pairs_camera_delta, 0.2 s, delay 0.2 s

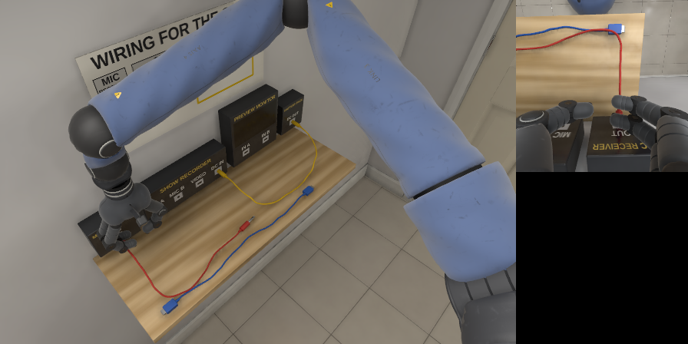R -294 157 862, -2 68 74, -77 46 -44, 25, tips 0 -24 159, 15 23 160, -15 23 160. Base. Camera 850, 0 -69 -72

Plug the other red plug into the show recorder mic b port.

position x=+53 y=-22 z=+15 rotation rx=+0.3 ry=+11.4 rz=+11.5 grip=-1 thumb thumb_x=+0 thumb_y=+0 thumb_z=+0 index index_x=+0 index_y=+0 index_z=+0 middle middle_x=+0 middle_y=+1 middle_z=+0 | base forward=+0 left=+0 turn_left=+0.0
